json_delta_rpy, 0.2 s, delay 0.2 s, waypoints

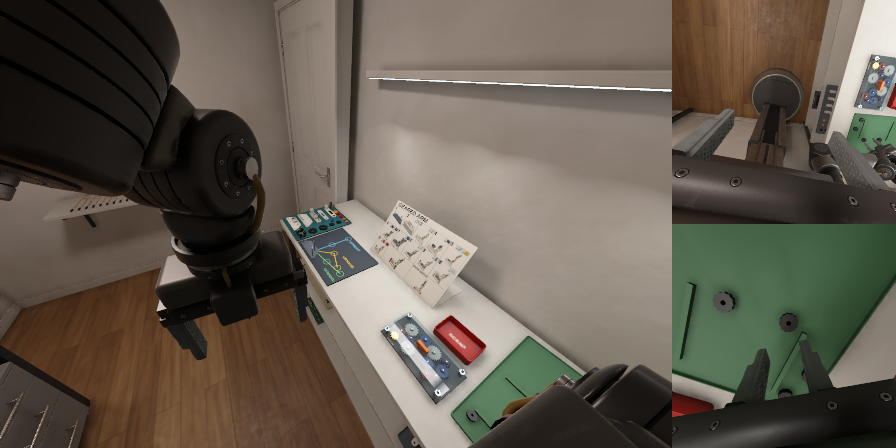R 88 -525 66, 0 0 -100, -71 70 0, 35. L 316 -1 537, 0 0 -100, 0 -100 0, 110. Base. Head -23 34. Camera 131 -35 800, 76 -32 -57, -39 -92 0

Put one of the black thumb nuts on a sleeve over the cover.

{"right": {"position": {"x": -21.0, "y": -6.4, "z": -18.2}, "rotation": {"roll": 0.0, "pitch": 0.0, "yaw": 2.6}}, "left": {"position": {"x": 0.1, "y": -0.1, "z": -0.2}}, "base": {"forward": 0.2, "left": 0.0, "turn_left": 0.0}, "head": {"pan": -0.5, "tilt": 0.5}}
